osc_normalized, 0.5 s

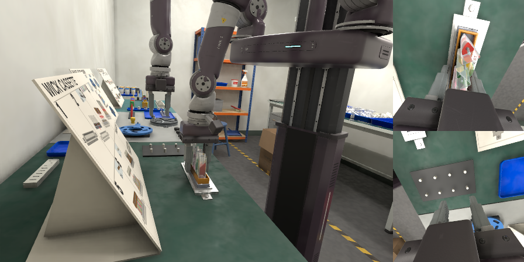R 368 -270 141, 0 1 -100, 93 -38 0, 44. L 382 -17 35, 0 0 -100, -93 38 0, 40. Base. Camera 746 456 284, -58 -78 -24, -81 59 6

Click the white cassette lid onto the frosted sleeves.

[0.000, 0.000, 0.000, 0.000, 0.000, 0.000, 0.07, -0.005, 0.003, 0.123, 0.000, 0.000, 0.000, 0.15, 0.000, 0.000, 0.000]
